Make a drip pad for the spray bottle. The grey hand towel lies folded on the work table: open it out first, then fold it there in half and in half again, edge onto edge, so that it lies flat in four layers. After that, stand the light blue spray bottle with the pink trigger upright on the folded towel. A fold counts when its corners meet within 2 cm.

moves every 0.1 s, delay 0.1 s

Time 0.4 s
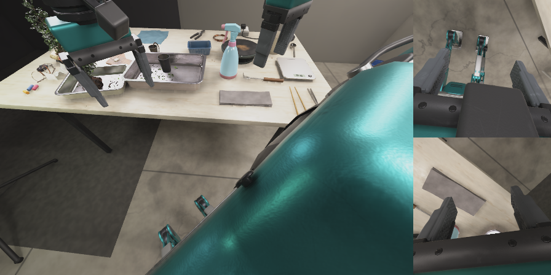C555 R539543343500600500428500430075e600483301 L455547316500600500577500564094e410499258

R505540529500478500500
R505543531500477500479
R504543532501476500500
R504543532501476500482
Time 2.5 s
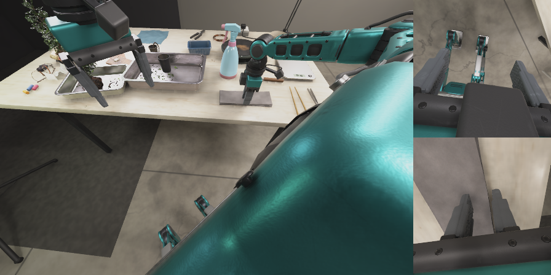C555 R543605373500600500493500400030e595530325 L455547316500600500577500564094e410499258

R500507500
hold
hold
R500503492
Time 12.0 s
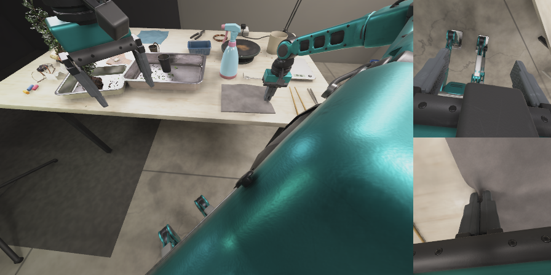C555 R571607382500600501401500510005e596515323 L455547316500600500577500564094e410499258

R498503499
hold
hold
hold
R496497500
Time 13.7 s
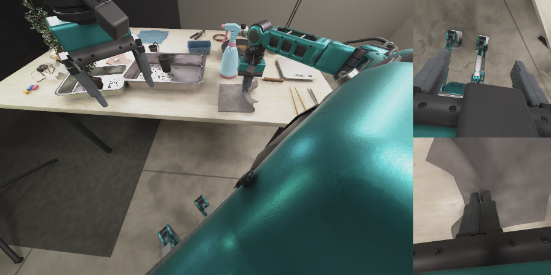C555 R539597385500600500401500510005e585544329 L455547316500600500577500564094e410499258

R473499503
R477500503
R482501502
R490501501
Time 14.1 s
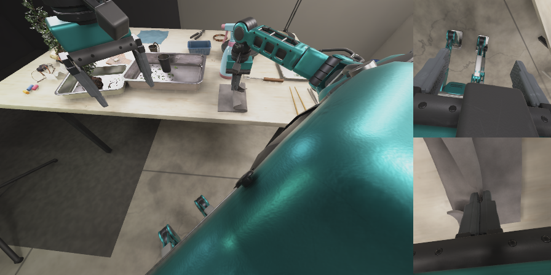C555 R528596387500600500401500510005e577549333 L455547316500600500577500564094e410499258

hold
hold
hold
hold
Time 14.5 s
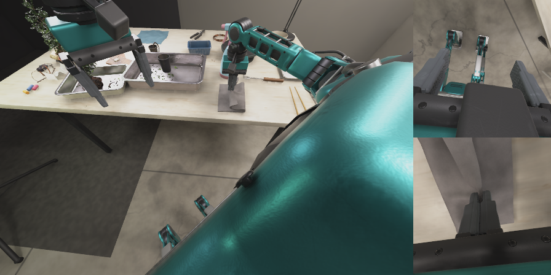C555 R527597387500600500401500510005e576549333 L455547316500600500577500564094e410499258

hold
hold
hold
R491504501
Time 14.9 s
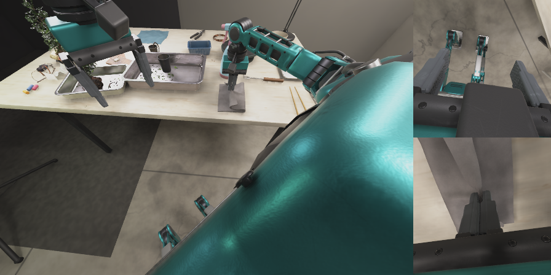C555 R527597387500600500401500510005e577549333 L455547316500600500577500564094e410499258

R483509501
R483513501
R488515501
R494510501
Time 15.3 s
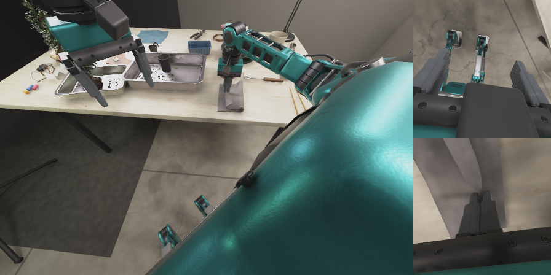C555 R521601387500600500401500510005e571553334 L456547316500600500577500564094e410499258

R498503500500500500519
hold
R500500500
hold
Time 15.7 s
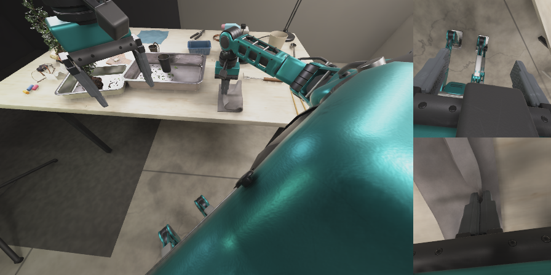C555 R520602387500600500401500510005e570554334 L455547316500600500577500564094e410499258

hold
hold
R500499500
R500491500
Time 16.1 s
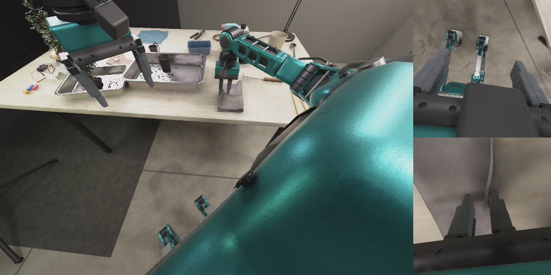C555 R520602387500600500401500510024e570554334 L455547316500600500577500564094e410499258

R500482499500501500500
R500477496500508501504
R500478492500516501503
R500485488500523500500
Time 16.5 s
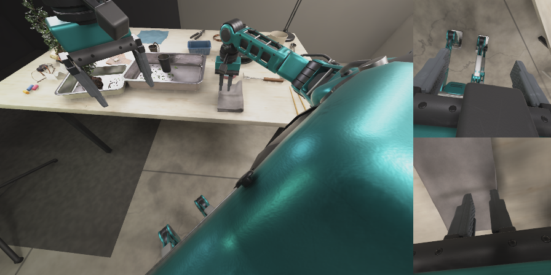C555 R520595386499600500402499519026e572551334 L455547316500600500577500564094e410499258

R500492486500527500500
R500497485499529500500
R500498485499529500504e507501496
R499499485500530500500e510495497
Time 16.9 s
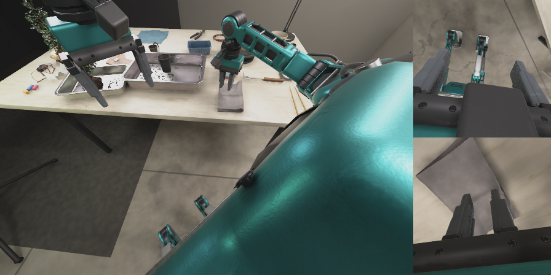C555 R520591380500600500418500557027e575552333 L455547316500600500577500564094e410499258

R500499485500530500506e511492497
R500499485499530500500e508496497
R500499485500530500500
R499498484500530500500
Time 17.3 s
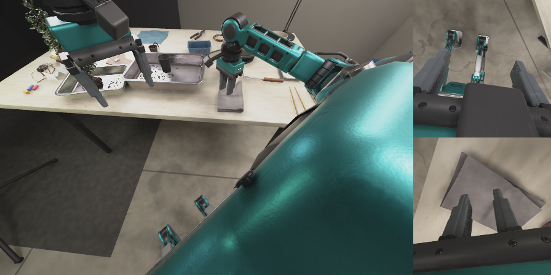C555 R520591373500600500451500587033e579550331 L455548316500600500577500564094e410499258

R500498484500530500504
R500499486500528500500
R500499488499525500500
R500499490499520500500
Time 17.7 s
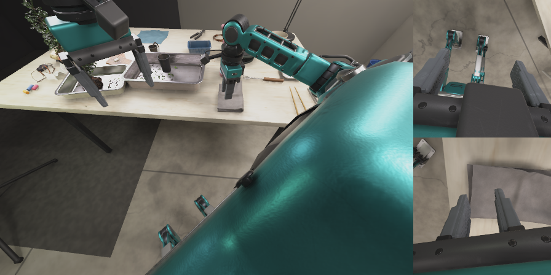C555 R520590367500600501488499599037e581551329 L455547316500600500577500564094e410499258

R500499493500513500500
R500500497500506500500
R500500499500502500500
hold
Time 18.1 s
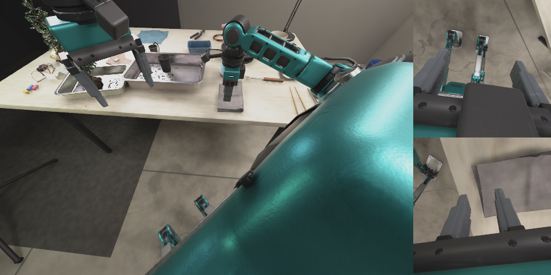C555 R520590364500600500509500600037e582552328 L455547316500600500577500564094e410499258

hold
R503507500502500500500
R507515500505500500500
R512522499507500499500
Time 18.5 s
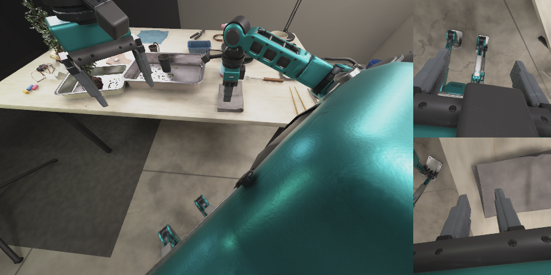C555 R520591364500600501510499600037e583551328 L455547316500600500577500564094e410499258

R514527498508500499500
R512527498507500500500
R507524499505500500500
R503518500
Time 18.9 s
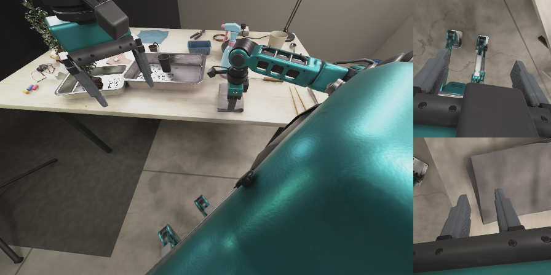C555 R526603363501599513510487599037e591549322 L455547316500600500577500564094e410499258

R501513500500500500495
R500507501
R500503502500500500489
hold
